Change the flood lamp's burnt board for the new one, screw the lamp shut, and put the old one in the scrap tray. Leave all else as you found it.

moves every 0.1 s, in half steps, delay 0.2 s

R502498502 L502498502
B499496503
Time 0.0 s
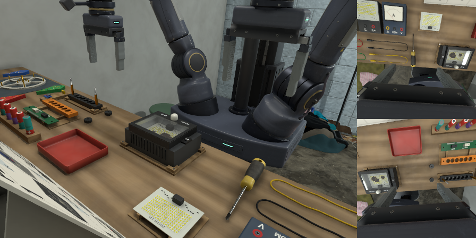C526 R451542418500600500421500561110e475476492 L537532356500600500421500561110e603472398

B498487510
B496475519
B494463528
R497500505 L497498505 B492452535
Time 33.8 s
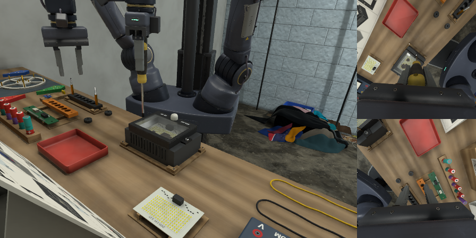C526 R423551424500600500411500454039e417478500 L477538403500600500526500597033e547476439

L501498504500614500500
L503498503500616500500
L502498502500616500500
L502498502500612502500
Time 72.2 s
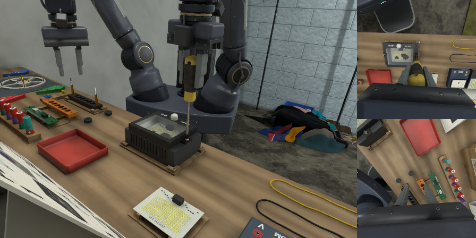C526 R423551424500600500411500454039e417478500 L509540380500600501583500444033e534473453

hold
hold
L502494502e492502502
L502486502500508500500e487504505
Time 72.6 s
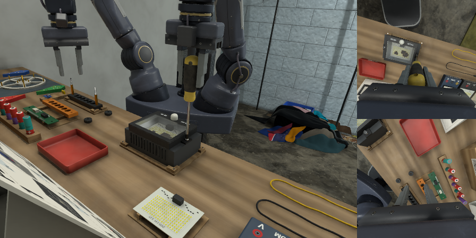C526 R423551424500600500411500454039e417478500 L509540380500600500589500454033e532473454

L502484502500548500500e498500500
L502492502500590500500
L504498501500608500500
L502498502500614500500
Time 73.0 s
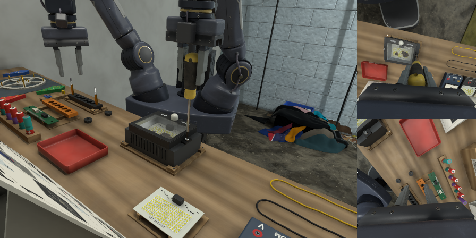C526 R423551424500600500411500454039e417478500 L509538380500600501576500435033e533473454

L502498502500614502500
L502498500500616502500
L502498500500616500500
L500498502500614500500
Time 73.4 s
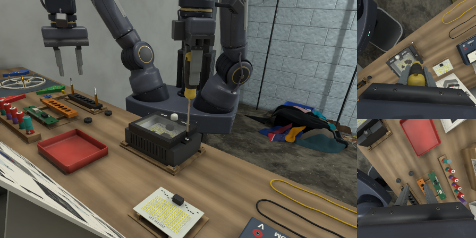C526 R423551424500600500411500454039e417478500 L509538379500600500502500400033e540472451

L500498502500614500500
L500498502500616500500
L500498502500616500500
L500498502500612500500
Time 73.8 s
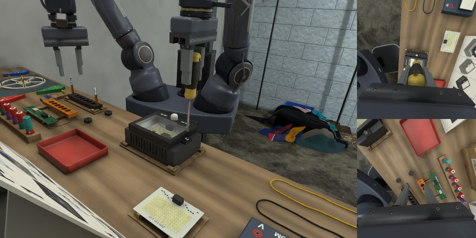C526 R423551424500600500411500454039e417478500 L509538379501600500427500432033e546472448

L500498500500614500500
L500498500500616500500
L500500502500614500500
L500500502500614500500
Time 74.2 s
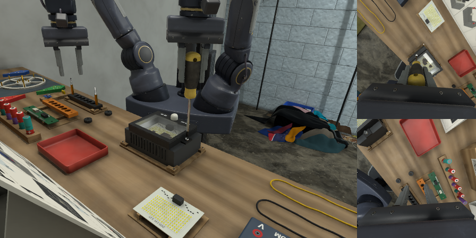C526 R423551424500600500411500454039e417478500 L508538379500600500400500509033e550473445

L500498502500612500500
L500498502500614500500
L501498504500614500500
L501498504500614500500
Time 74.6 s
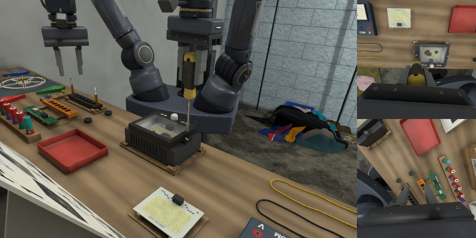C526 R423551424500600500411500454039e417478500 L508538379500600500440500580033e553473443

L500498502500614500500
L502500502500616500500
L503500503500614500500
L503498503500614500500
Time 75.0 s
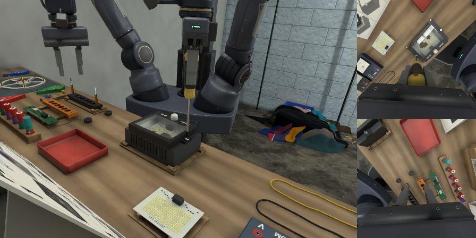C526 R423551424500600500411500454039e417478500 L508538379500600500521500598033e556474441

L501498504500614500500
L500498502500614502500e507504494
L502498502500614502500
L502498502500616500500
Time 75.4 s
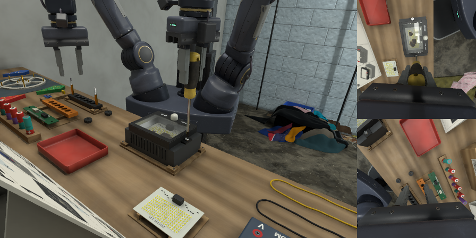C526 R423551424500600500411500454039e417478500 L508538380500600500587500550033e559475439

L502498502498614500500
L502498502500606500500
L502500502500578500500
L502504502500544500500
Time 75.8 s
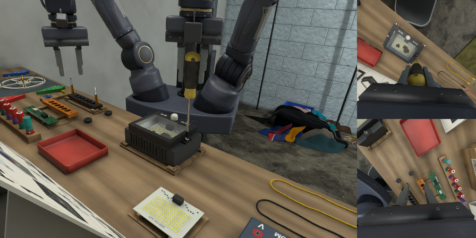C526 R423551424500600500411500454039e417478500 L509538380500600500595500468033e561476438

L502510502500520500500e508506490
L500514502500498500500
L500512502500454500500
L500506502500408500500
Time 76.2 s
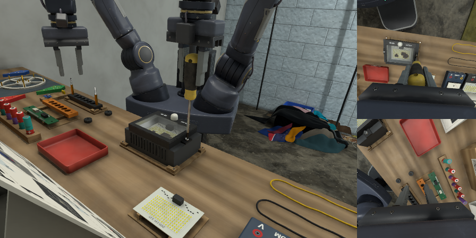C526 R423551424500600500411500454039e417478500 L509539380500600500581500442033e563477436

L500506502500386500500
L500506502500382500500
L500506500500378500500
L500506500500380500500
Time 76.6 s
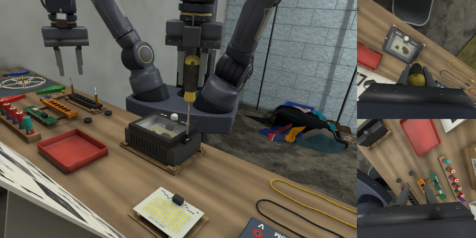C526 R423551424500600500411500454039e417478500 L509540380500600500600500502033e561476438

L500506500500378500500
L500506500500378500500
L500506500500382500500
L502506500500380500500
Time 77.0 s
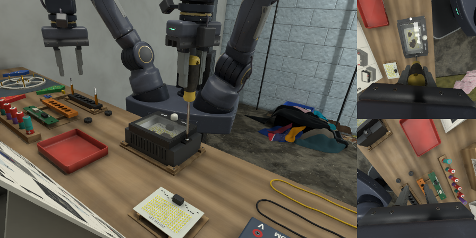C526 R423551424500600500411500454039e417478500 L508540380499600500563500578033e558475440

L502506500500378500500
L502506502500380498500
L502506502500380498500
L502506502500378500500e478496513
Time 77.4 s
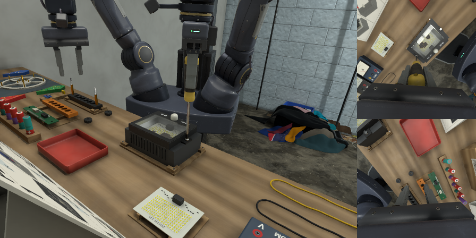C526 R423551424500600500411500454039e417478500 L508540379499600500481500598033e556474441

L504506501502382500500
L502506502502382498500
L502506502502382498500
L502506502500380500500
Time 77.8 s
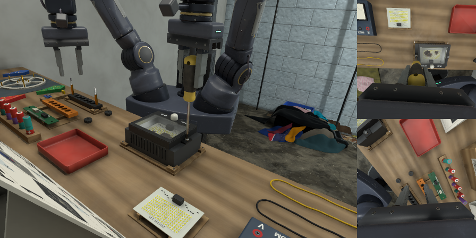C526 R423551424500600500411500454039e417478500 L508540379500600499413500549033e552473444

L505506503500380500500
L505506503500380500500
L503506503502380500500
L503506503502380500500
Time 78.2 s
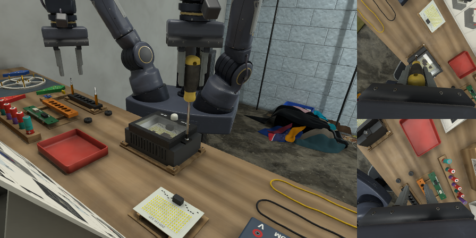C526 R423551424500600500411500454039e417478500 L508540379500600499406500465033e549473446

L503506503502382500500
L501506504502382500500
L501506504502378500500e467498515
L501506504500380500500
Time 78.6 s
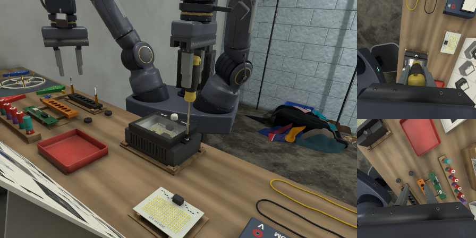C526 R423551424500600500411500454039e417478500 L509540379500600500465500406033e545472448

L501506504500378500500
L501506504500382500500e459504517
L501506504500402500500
L501506504500418500500
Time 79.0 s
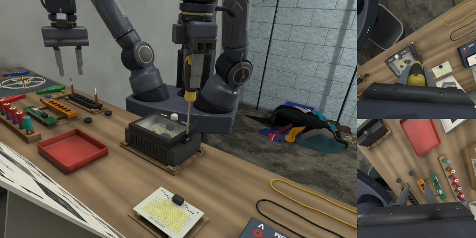C526 R423551424500600500411500454039e417478500 L509540379500600500549500413033e538472452

L500506502500440500500e467504509
L500506502500460500500e463506510
L500506502500480500500
hold
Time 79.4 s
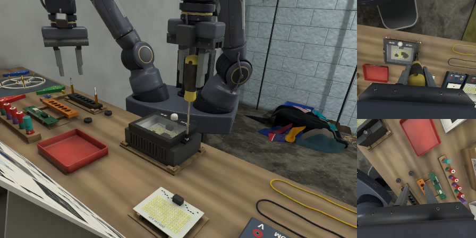C526 R423551424500600500411500454039e417478500 L509540380499600500586501449033e531473454

hold
L502494502e492502502
L502486502500506500500e487504505
L502484502500546500500e498500500
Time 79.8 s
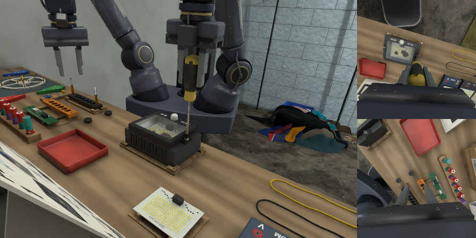C526 R423551424500600500411500454039e417478500 L509540380500600500589500454033e530473455

L500492502500590500500
L502498502500610500500
L502498502500612500500
L502498500500614500500
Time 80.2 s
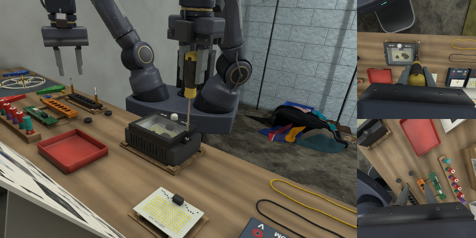C526 R423551424500600500411500454039e417478500 L509538380500600501561500421033e533473454

L502498500500614502500
L502498500500616502500
L502498502500614500500
L500498502500614500500
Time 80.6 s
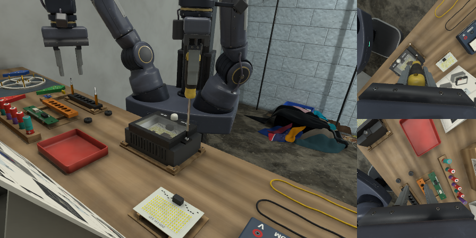C526 R423551424500600500411500454039e417478500 L509538379500600501482501402033e540472451

L500498502500614500500
L500498500500612500500
L500500500500612500500
L500500502500616500500
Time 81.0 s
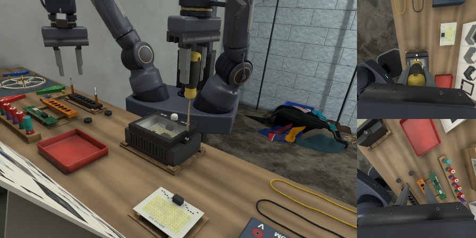C526 R423551424500600500411500454039e417478500 L509538379501600500415501448033e545472448

L500498502500614502500
L500498502500612500500
L500498502500614500500
L501498504500614500500
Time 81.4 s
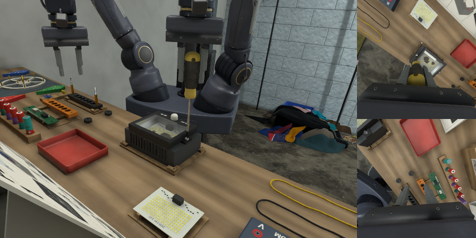C526 R423551424500600500411500454039e417478500 L508538379500600500404500530033e550473445

L500498502500616500500
L500498502500616500500
L501498504500616500500
L503498503500614500500
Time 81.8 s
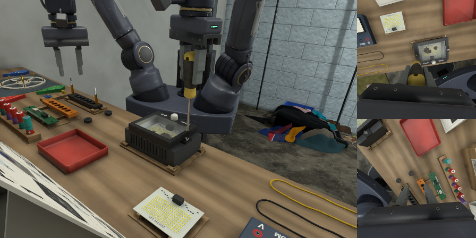C526 R423551424500600500411500454039e417478500 L508538379500600500458500591033e553473443

L501500504500614500500
L500500502500616500500
L502498502500612500500e507502494
L502496502500612502500
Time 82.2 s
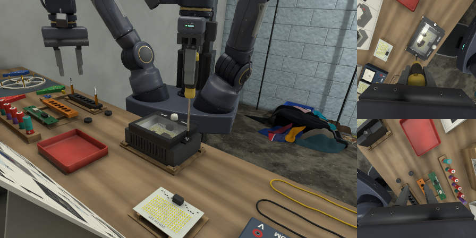C526 R423551424500600500411500454039e417478500 L508538380500600500541500591033e556474441

L503498503500616502500
L503498503500616500500
L502498502498614500500
L502498502498612500500
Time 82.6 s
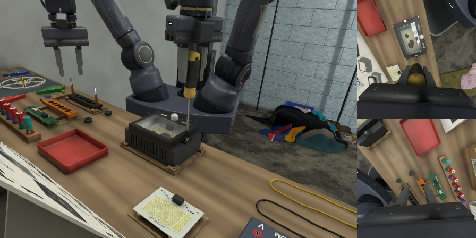C526 R423551424500600500411500454039e417478500 L509538380500600501595500530033e559475440

L502500502500608500500
L502502502500580500500
L500504502500546500500e510508488
L500508502500522500500
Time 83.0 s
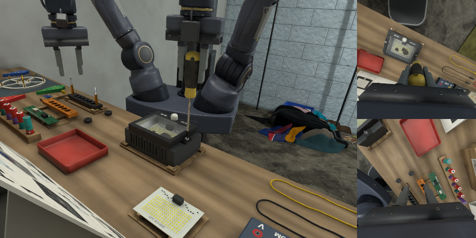C526 R423551424500600500411500454039e417478500 L509538380500600500589500454033e561476438

L502514502500498500500
L500510502500452500500
L500508502500408500500
L500506502500386500500
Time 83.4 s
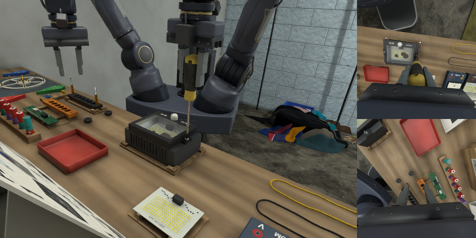C526 R423551424500600500411500454039e417478500 L509539380500600500585500447033e562477437

L500506502500382500500
L500506502500380500500
L500506500500380500500
L502506500500380500500
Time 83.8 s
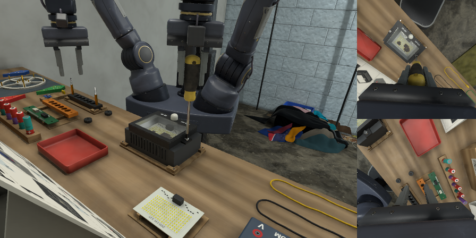C526 R423551424500600500411500454039e417478500 L508540380499600500597501525033e560476439

L502506500500378500500
L502506500500382500500
L502506500502378500500
L502506500502380498500
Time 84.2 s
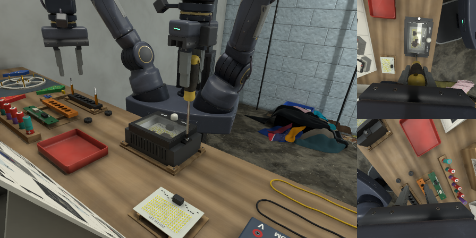C526 R423551424500600500411500454039e417478500 L508539380499600500544501590033e557475441

L502506502500382498500
L502506502500380498500
L504506501500382500500
L504506501502382500500
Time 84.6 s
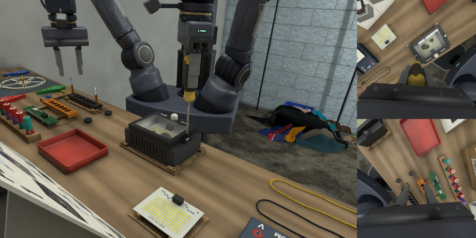C526 R423551424500600500411500454039e417478500 L508539379499600499459501591033e555474442

L504506501502380500500
L502506502502380498500
L503506503502380498500e474496512
L505506503502378500500
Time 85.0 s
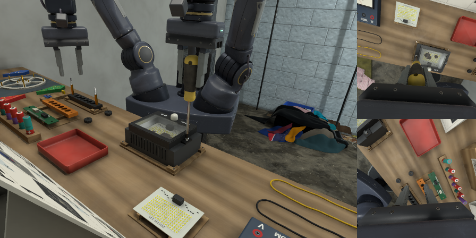C526 R423551424500600500411500454039e417478500 L508539379499600499404500530033e552473444

L505506503502378500500
L503506503502380500500
L503506503502380498500
L501506504502382498500
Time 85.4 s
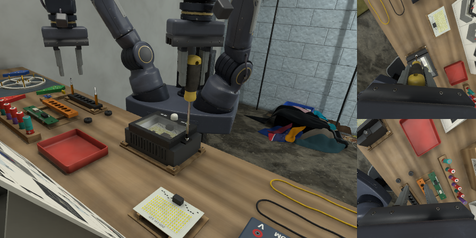C526 R423551424500600500411500454039e417478500 L509539378500600500416500445033e548472447

L503504505502380500500
L503504505500382500500
L501506506500380500500
L501506504502378500500e454504516
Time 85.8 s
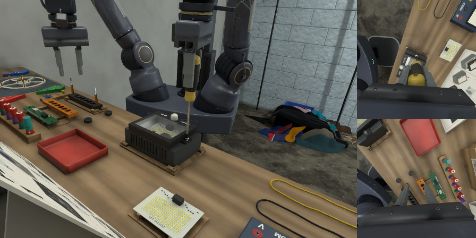C526 R423551424500600500411500454039e417478500 L509539379500600500487500401033e543472450

L501506504502382500500
L501506504502400500500
L501506504500418500500
L500506502500444500500e463506510
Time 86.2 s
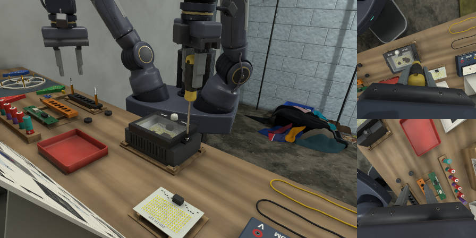C526 R423551424500600500411500454039e417478500 L509539380500600500566500424033e536472453

L500506502502462500500e459508511
L500506502500480498500
L501506504500492500500
L502506502500498500500
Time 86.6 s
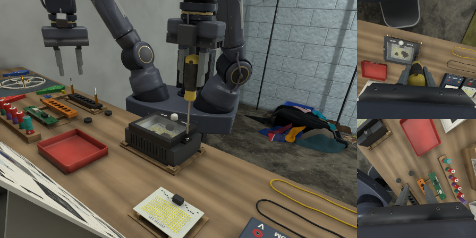C526 R423551424500600500411500454039e417478500 L509539380499600500588501453033e530473455

hold
L500504502
L501496504
L503486503500508500500e487502505
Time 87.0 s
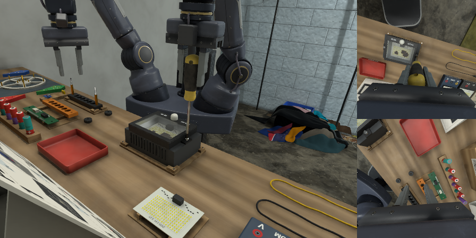C526 R423551424500600500411500454039e417478500 L509539380500600500589500455033e530473455

L502484502500546500500e496500501
L500490500500588500500e516496490
L504498499500610500500e539494483
L504498501500612502500
